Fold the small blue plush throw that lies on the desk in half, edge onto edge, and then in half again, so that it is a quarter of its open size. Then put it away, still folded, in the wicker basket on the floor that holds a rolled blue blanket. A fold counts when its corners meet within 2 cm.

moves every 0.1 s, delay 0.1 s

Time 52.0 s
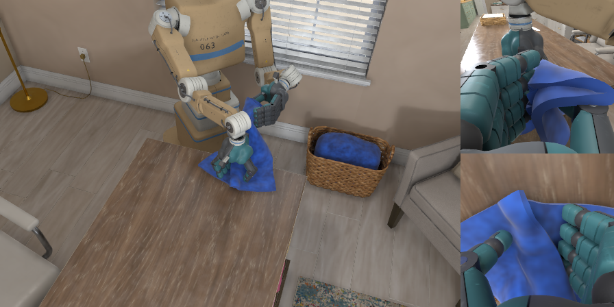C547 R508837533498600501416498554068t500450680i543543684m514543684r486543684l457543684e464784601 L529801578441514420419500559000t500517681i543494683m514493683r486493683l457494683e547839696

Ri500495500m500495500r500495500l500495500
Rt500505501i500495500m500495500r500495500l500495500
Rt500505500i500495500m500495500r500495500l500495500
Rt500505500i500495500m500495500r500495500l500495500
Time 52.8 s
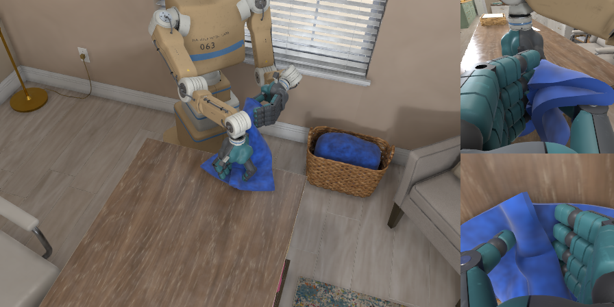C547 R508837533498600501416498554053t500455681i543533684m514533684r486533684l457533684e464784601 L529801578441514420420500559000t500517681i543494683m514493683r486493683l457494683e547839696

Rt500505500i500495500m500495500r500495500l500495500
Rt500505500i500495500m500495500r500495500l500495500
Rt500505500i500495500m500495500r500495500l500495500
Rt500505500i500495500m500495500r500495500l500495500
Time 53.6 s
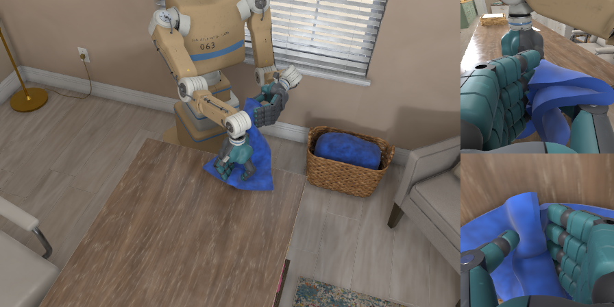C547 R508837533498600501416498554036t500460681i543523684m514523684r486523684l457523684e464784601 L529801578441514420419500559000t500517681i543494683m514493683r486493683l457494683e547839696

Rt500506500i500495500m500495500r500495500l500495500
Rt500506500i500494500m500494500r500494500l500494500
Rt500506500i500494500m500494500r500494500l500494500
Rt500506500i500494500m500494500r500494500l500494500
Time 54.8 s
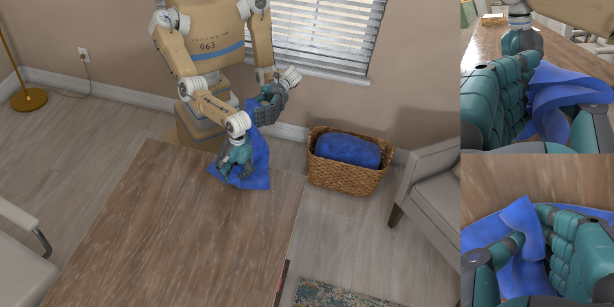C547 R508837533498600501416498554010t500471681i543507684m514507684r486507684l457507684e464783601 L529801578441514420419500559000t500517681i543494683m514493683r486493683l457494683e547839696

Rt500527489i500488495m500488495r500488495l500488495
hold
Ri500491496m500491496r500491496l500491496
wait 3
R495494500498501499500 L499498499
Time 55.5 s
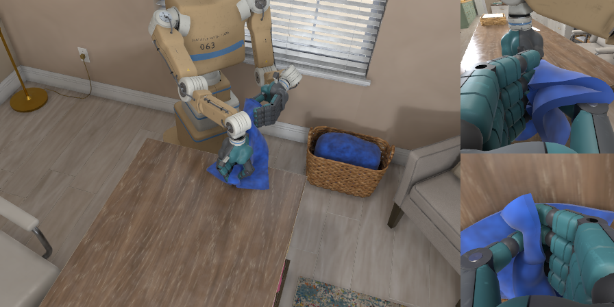C547 R508837533498600501416498554004t500474680i543504683m514504683r486504683l457504683e464784601 L529801578441514420419500559000t500517681i543494683m514493683r486493683l457494683e547839696

R491484495496501498500 L499499496
R487473490494501497500 L499498493
R486465487493502496500 L500498490
R484465484492502496500 L500499487500500499500
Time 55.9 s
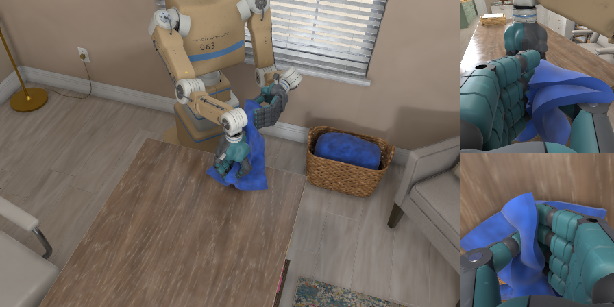C547 R504829529501600494417504555004t500474680i543504683m514504683r486504683l457504683e458786599 L528801575441514420420499559000t500517681i543494683m514493683r486493683l457494683e547838693

R482468479490503496500 L501499483500499498500
R481472476489503495500 L502498479499498498500
R481475474489503495500 L502498476
R481476474489503496500 L502499476500498498500
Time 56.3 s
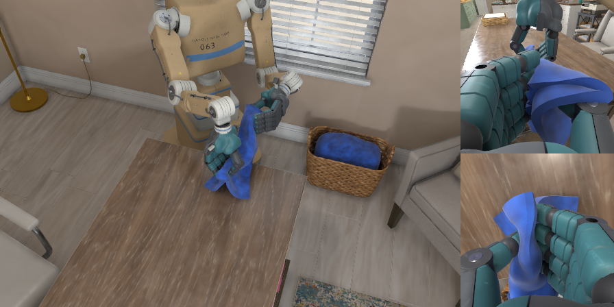C547 R497816519508598479420518557004t500474680i543504682m514504682r486504682l457504682e450785596 L529801566442515420419502559000t500517681i543494683m514493683r486493683l457494683e548834687

R481476474489504496500 L503498476499498498500
R481476473488504496500 L502498476499498498500
R482478472488503496500 L502498474499497498500
R483483470489503496500 L501499469499497497500
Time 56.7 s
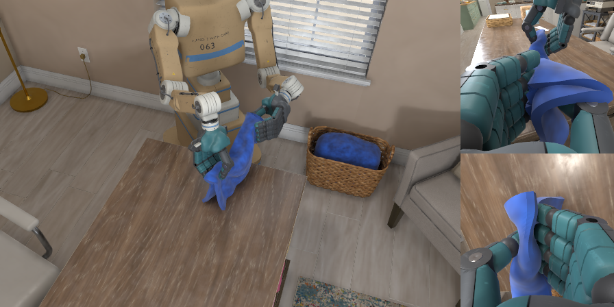C547 R488807506511592463424532557003t500474680i543504682m514504682r486504682l457504682e443783594 L529801555444516419418504557000t500517681i543493683m514493683r486493683l457494683e549828679

R484488468489504496500 L501500464499497497500
R486493467490504496500 L500501462499497497500
R488496467490504497500 L500501461499497496500
R488497468490504497500 L499501461499497496500
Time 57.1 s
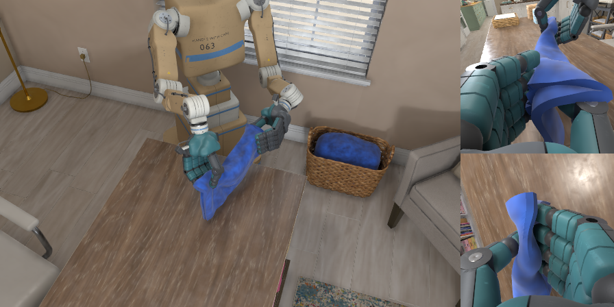C547 R481803490514585450429544555003t500474680i543503682m514504682r486504682l457503682e439779592 L529802538447517417417509555000t500517680i543493683m514493684r486493684l457494683e550818669

R488497468490504497500 L499501461499497496500
R488498469491503497500 L499501462499497496500
R490498471491503497500 L500500465499497496500
R492497478492503498500 L500499473499497497500
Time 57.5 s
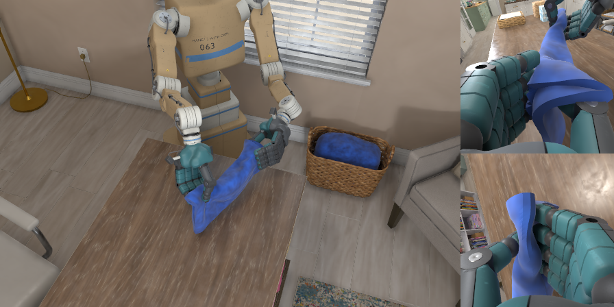C547 R476803475514578439434554553003t500474680i543503682m514503682r486503682l457503682e439773591 L528804519450518415416514552000t500517680i543493683m514493684r486493684l457494683e550802657

R494497486494502499500 L501498482499498497500
R496497495 L501498493500498498500
hold
hold
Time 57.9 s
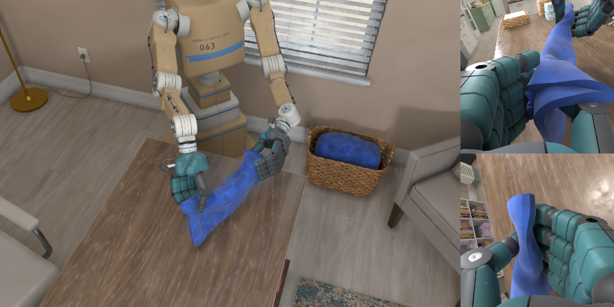C547 R474803468514574434436558551003t500474680i543503682m514503682r486503682l457503682e440770591 L528804511453519414415517550000t500517680i543493683m514493684r486493684l457494683e549793652

R500497505499501499500
R500498505
hold
hold
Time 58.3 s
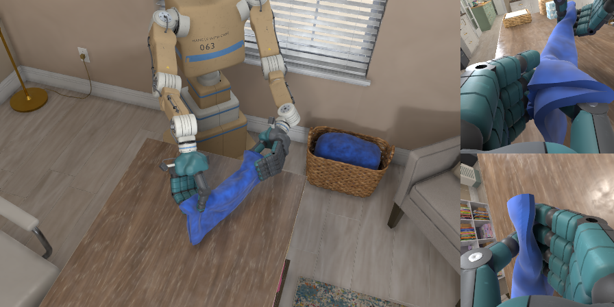C547 R474803468514573433437558551003t500474680i543503682m514503682r486503682l457503682e440771591 L528804511453519414415517550000t500517680i543493683m514493684r486493684l457494683e549793652

hold
hold
hold
hold
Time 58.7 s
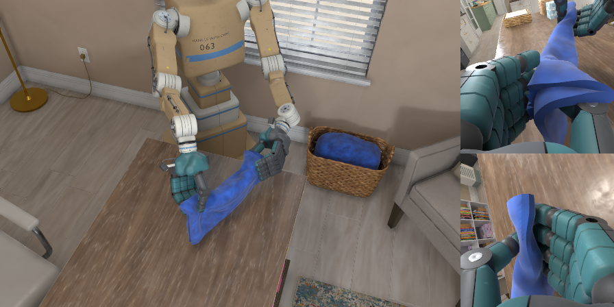C547 R474803468514573433437558551003t500474680i543503682m514503682r486503682l457503682e440771591 L528804511453519414415517550000t500517680i543493683m514493684r486493684l457494683e549793652

hold
hold
hold
hold
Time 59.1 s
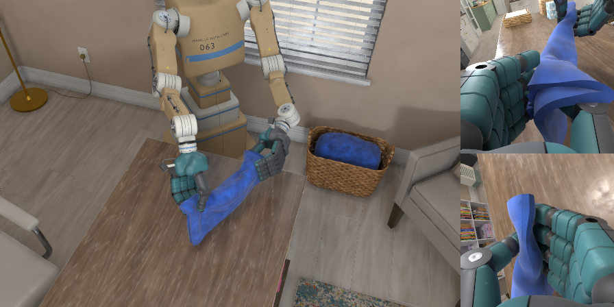C547 R474803468514573433437558551003t500474680i543503682m514503682r486503682l457503682e440771591 L528804511453519414415517550000t500517680i543493683m514493684r486493684l457494683e549793652

R499497505
hold
hold
hold
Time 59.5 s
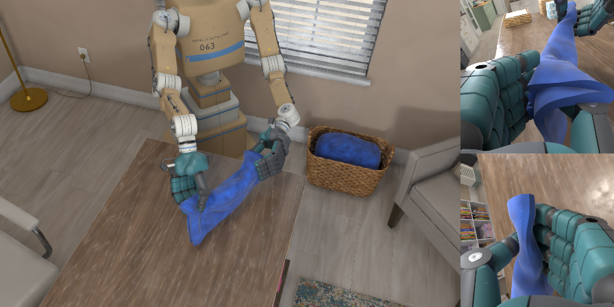C547 R474803468514573433437558551003t500474680i543503682m514503682r486503682l457503682e440771591 L528804511453519414415517550000t500517680i543493683m514493684r486493684l457494683e549793652

hold
hold
hold
hold
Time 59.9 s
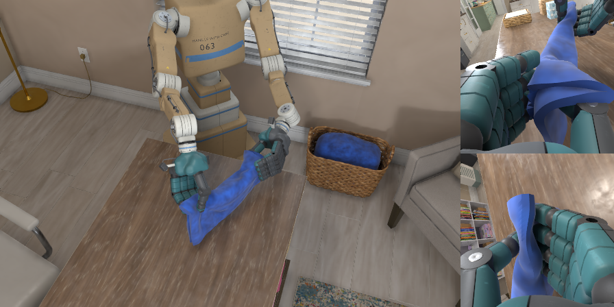C547 R474803468514573433437558551003t500474680i543503682m514503682r486503682l457503682e440771591 L528804511453519414415517550000t500517680i543493683m514493684r486493684l457494683e549793652

hold
hold
L499496507
hold
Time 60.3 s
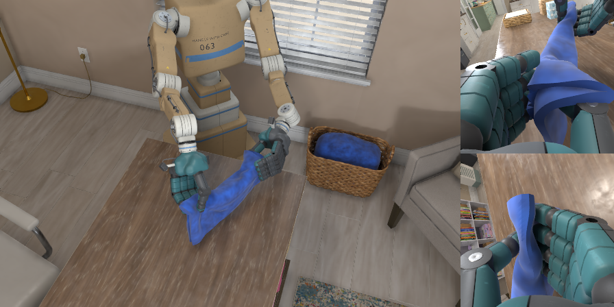C547 R474803468514573433437558551003t500474680i543503682m514503682r486503682l457503682e440771591 L528804511453519414415517550000t500517680i543493683m514493684r486493684l457494683e549794652

L499497506
hold
hold
hold
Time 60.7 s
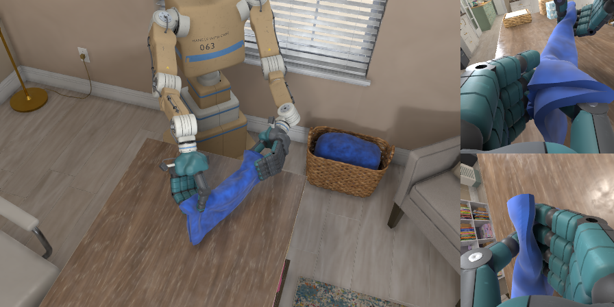C547 R474803468514573433437558551003t500474680i543503682m514503682r486503682l457503682e440771591 L528804511453519414415517550000t500517680i543493683m514493684r486493684l457494683e549794652

hold
hold
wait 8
R497498503
R494498501
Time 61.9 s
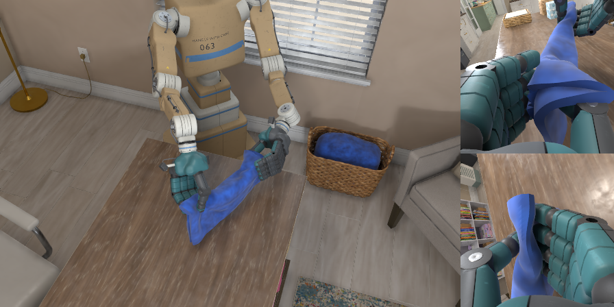C547 R473803468514573433437558551003t500474680i543503682m514503682r486503682l457503682e440771591 L528804511453519414415517550000t500517680i543493683m514493684r486493684l457494683e549794652

R492497500
R493496500
R494497501500500500500
R494498503
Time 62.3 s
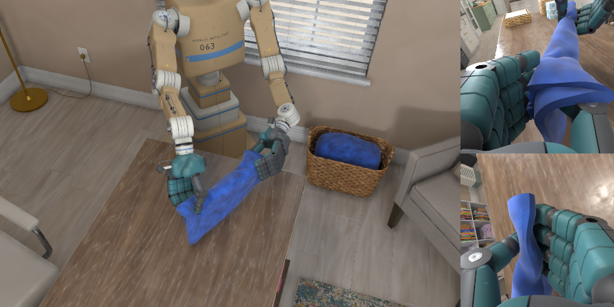C547 R471803466514574434437558551003t500474680i543503682m514503682r486503682l457503682e440766590 L528804511453519414415517550000t500517680i543493684m514493684r486493684l457494683e549794652

R495497505
L500497507
hold
hold
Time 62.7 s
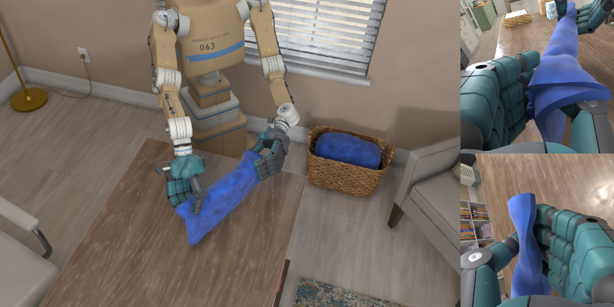C547 R470803465514574434437558551003t500474680i543503682m514503682r486503682l457503682e440765590 L527804511453519414415517550000t500517680i543493684m514493684r486493684l457494683e549794652

hold
hold
hold
hold
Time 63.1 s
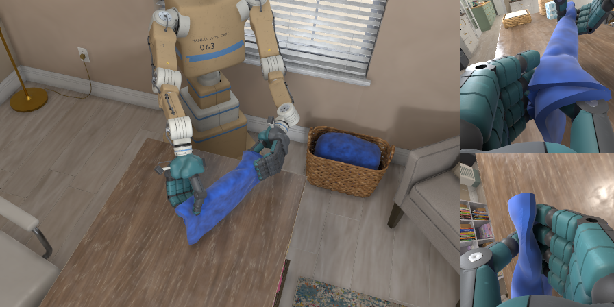C547 R470803465514574434437558551003t500474680i543503682m514503682r486503682l457503682e440765590 L527804511453519414415517550000t500517680i543493684m514493684r486493684l457494683e549794652

hold
hold
hold
hold
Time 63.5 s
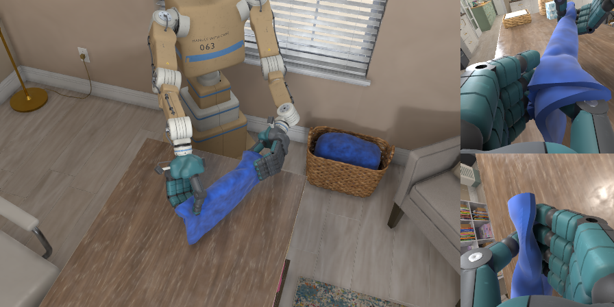C547 R470803465514574434437558551003t500474680i543503682m514503682r486503682l457503682e440765590 L527804511453519414415517550000t500517680i543493684m514493684r486493684l457494683e549794652

hold
hold
hold
R493506510500500498500 L498505511500504497500
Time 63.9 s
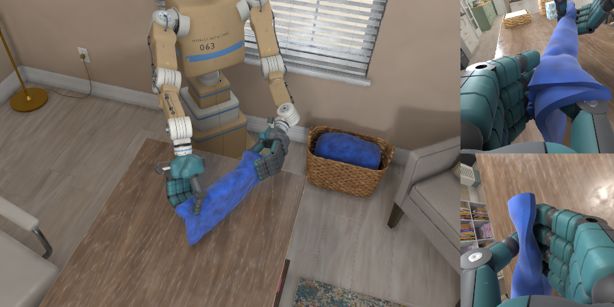C547 R470803465514574434437558551003t500474680i543503682m514503682r486503682l457503682e440765590 L527804511453519414415517550000t500517680i543493684m514493684r486493684l457494683e549794652

R489514514501499497500 L494513516501507493500
R484519517502498496500 L490517520500509490500
R482516520501497495500 L486516523499511489500
R481516523501497495500 L485515525498512488500
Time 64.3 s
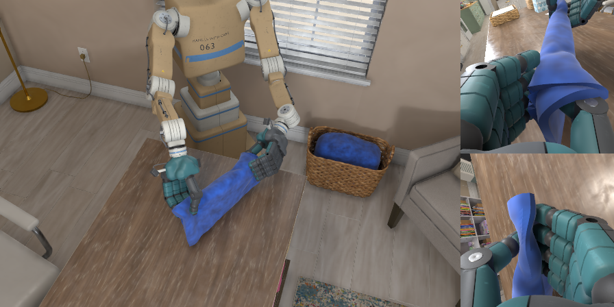C547 R466810471520574436439560551003t500474680i543503682m514503682r486503682l457503682e429781592 L523812517445525420425528560000t500517680i543494683m514494684r486494683l457494683e549797654

R480514523502497496500 L484513526498513488500
R481513523502496496500 L484513526498513487500
R481513523502496495500 L483513526497513487500
R480512524502497496500 L482512526497514487500
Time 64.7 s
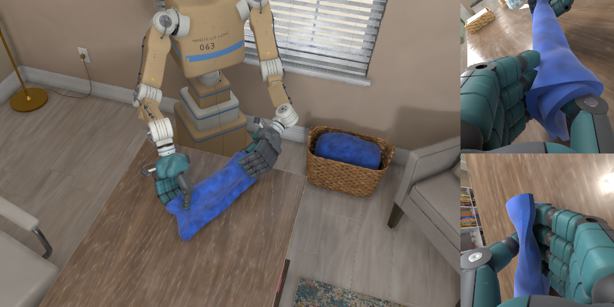C547 R458817481528574439440563549003t500474680i543503682m514503682r486503682l457503682e414792597 L516818526438533429443543570000t500517680i543494683m514494683r486494683l457494683e548803657

R480511524501497496500 L482511526497514487500
R480511524501496496500 L483510526497514486500
R479511524501496496500 L483511526497515486500
R480509523501497496500 L483510524496515487500
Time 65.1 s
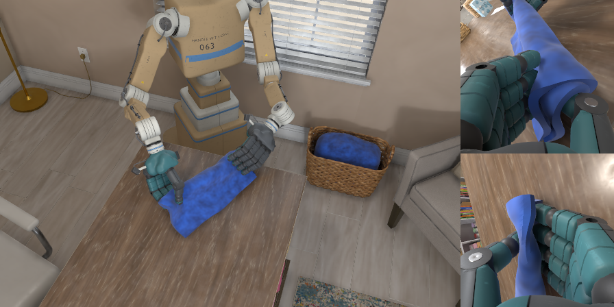C547 R450822491536573442441566547003t500474680i543503682m514503682r486503682l457503682e398799604 L508823536432543440468556576000t500517680i543494683m514494683r486494683l457494683e545807659

R481510522501497496500 L484510523496514487500
R483509521501496496500 L485510523495515487500
R485509519500496496500 L486509521494515488500
R489508513 L492508515494512489500
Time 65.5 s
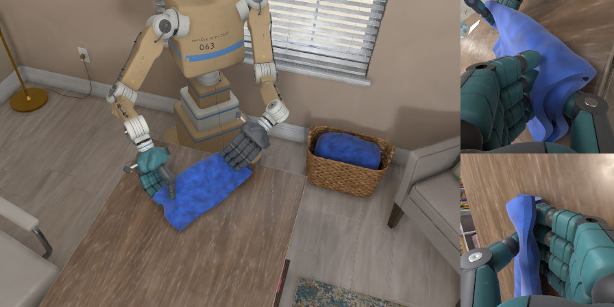C547 R444827500543571444443569544003t500474680i543503682m514503682r486503682l457503682e385801611 L501828545430551450495567575000t500517680i543494683m514494683r486494683l457494683e541809660

R494507507499499498500 L497508509494509491500
R499507501 L501508504495508493500
R500507499 L503508502496507494500
R501506497499500499500 L504506500496506494500
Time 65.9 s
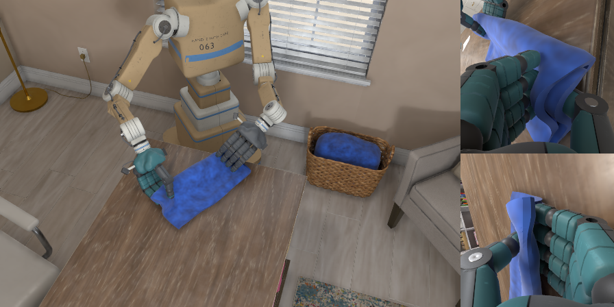C547 R443831501545570444443570543003t500474680i543503682m514503682r486503682l457503682e383802613 L500832546430554454511572568000t500517680i543494683m514494683r486494683l457494683e541808659

R501506498 L504506501495505494500
R500504499 L504504502497503496500
hold
hold
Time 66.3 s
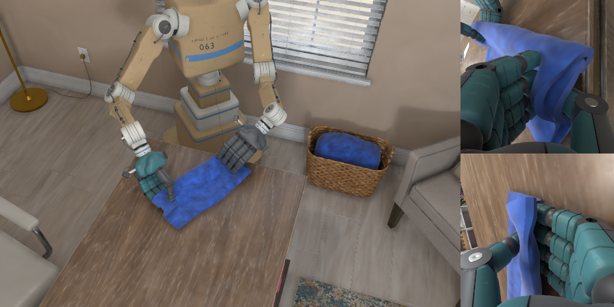C547 R443833500545569444444571543003t500474680i543503682m514503682r486503682l457503682e385804613 L501833545431555454517575564000t500517680i543494683m514494684r486494683l457494683e541807658

R499498501
hold
Lt500481491i500505497m500505497r500505497l500504497
L503500504t500498497i500491499m500491499r500491499l500491499
Lt500513500i500483500m500483500r500483500l500483500
L502498504t500517500i500487499m500486499r500486499l500486499
Lt500519501i500485500m500481500r500481500l500485500
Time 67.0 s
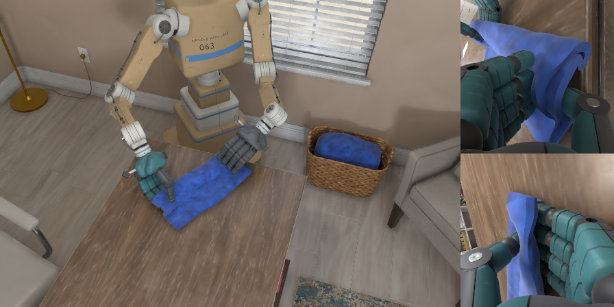C547 R443833500545569444444571543003t500474680i543503682m514503682r486503682l457503682e385804613 L501834545431556454517575564016t500522679i543480683m514480683r486480683l457480683e541807658

L500498503t500515501m500489500r500489500
L500499503t500514501m500493501r500493501
L501500504t500513501m500498500r500498500
L507501509t500513501
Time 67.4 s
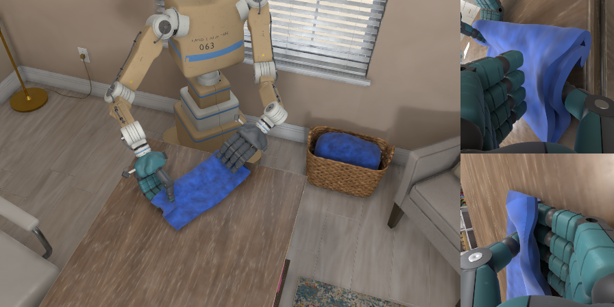C547 R443833500545569444444571543003t500474680i543503682m514503682r486503682l457503682e385804613 L501832545431556454518575564034t500530679i543470683m514470683r486470683l457470683e541806658

L516502516t500512502
L523502521
L527503524t500511502
L528503525
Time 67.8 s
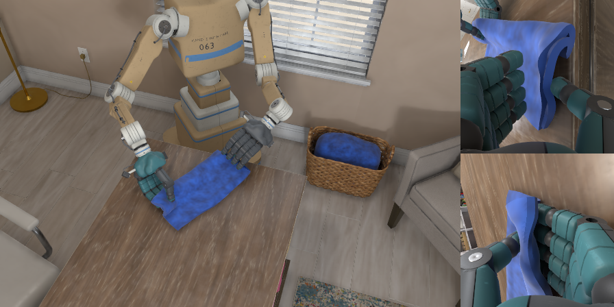C547 R443833500545569444444571543003t500474680i543503682m514503682r486503682l457503682e385804613 L510831552431555454517575564037t500533679i543470683m514470683r486470683l457470683e545813663

L529502525500500500500t500510502
L527501526496500500500
L525496526492500501500t500498500
L525495527489499502500t500494499
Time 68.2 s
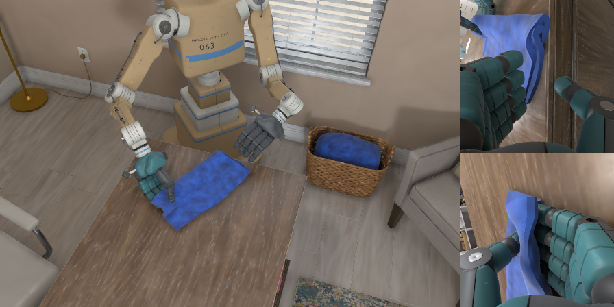C547 R443833500545570444444571543003t500474680i543503682m514503682r486503682l457503682e385804613 L522832562431553450517579560044t500541681i543470683m514470683r486470683l457470683e551822673

R500497502 L524494527487499503500t500492499
L524495526486499503500
L524495526486499502500
L522496523487499502500t500498500
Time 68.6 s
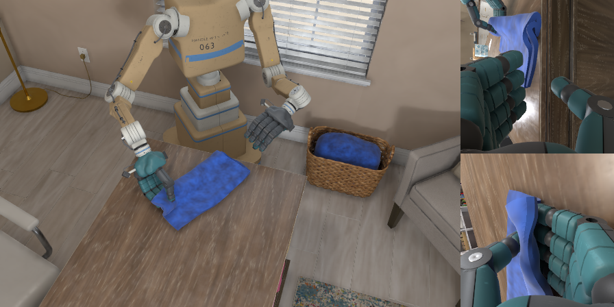C547 R443833500545570444444571543003t500474680i543503682m514503682r486503682l457503682e385804613 L533830572431539439513589543038t500534680i543470683m514470683r486470683l457470683e557832688

L517496518490499502500
L510497511494499502500
L504498505
hold
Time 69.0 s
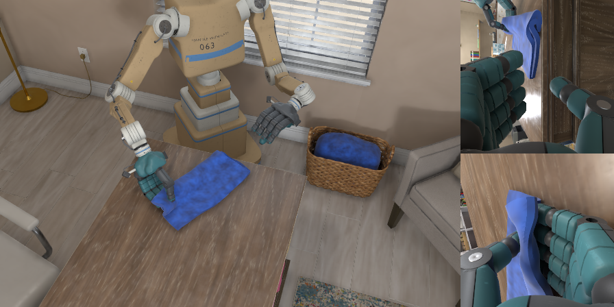C547 R443833500545569444444571543003t500474680i543503682m514503682r486503682l457503682e385804613 L538829577431531434510594534037t500533680i543470683m514470683r486470683l457470683e559835696

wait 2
R500497502 L500498502
R500496502t500515494i500502499m500502499r500502499l500502499
Rt500494499i500520502m500520502r500520502l500520502
R500496501t500476501i500536502m500536502r500536502l500536502
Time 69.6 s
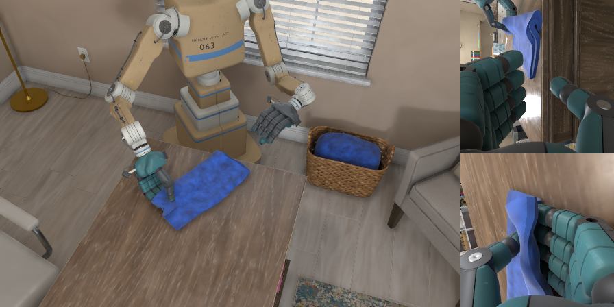C547 R443833500545569444444571543005t500475679i543506682m514506682r486506682l457506682e385803613 L538829577431531434510594534037t500533680i543470683m514470683r486470683l457470683e560835696

R500496501t500470502i500541501m500542501r500542501l500541501
R499495502t500474501r500530499
R492495510t500485500l500519499
R484495517l500515500
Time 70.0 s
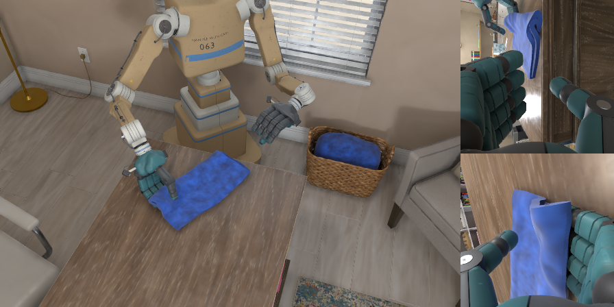C547 R444830500546569443445572542064t500451681i543542683m514542683r486542683l457542683e383802614 L538829577431531434510594534037t500533680i543470683m514470683r486470683l457470683e559835696

R479490523m500507500l500513500
R477484527m500504500r500504500
R479479530499498501500t500499500i500501500l500505500
R482478530500496503500l500501500
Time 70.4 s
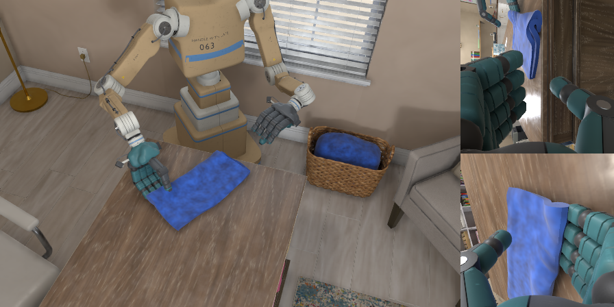C547 R434825510545569444444571543077t500447680i543551683m514551683r486551683l457551683e367794622 L537829577431531435510594534037t500533680i543470683m514470683r486470683l457470683e560835695

R494478525500492509500l500499500
R507478519500487514500
R516480514500483516500
R519481512500482517500
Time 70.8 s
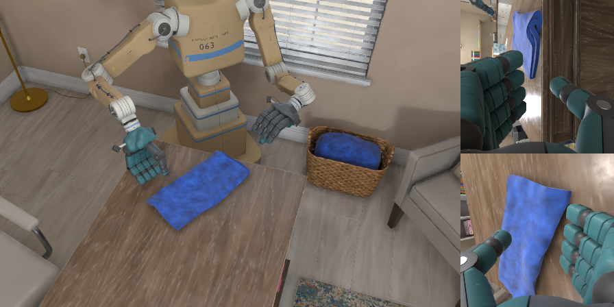C547 R434817519542576449429562533077t500447680i543550683m514550683r486550683l457550683e365787620 L538829577431531434510594534037t500533680i543470683m514470683r486470683l457470683e560835695

R520482511499483517500
R521482511499483517500
R521486509500483517500
R522491506501482516500
